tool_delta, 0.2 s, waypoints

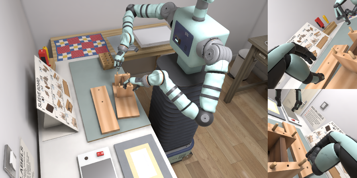R -58 840 1019, -8 94 -33, -48 -33 -81, 0, tips 18 37 68, 15 39 104, 5 36 63. L 18 825 839, -33 93 15, 93 35 -12, 36, tips 13 -15 105, 18 -64 106, 4 -64 105. Base. Camera 1867, 3 70 71, 100 -5 0

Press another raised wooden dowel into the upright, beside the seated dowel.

R495502509500499500500t500500500i500501500m500500500 L501501499500500500501t500501500i500500500m500499500 B500500499
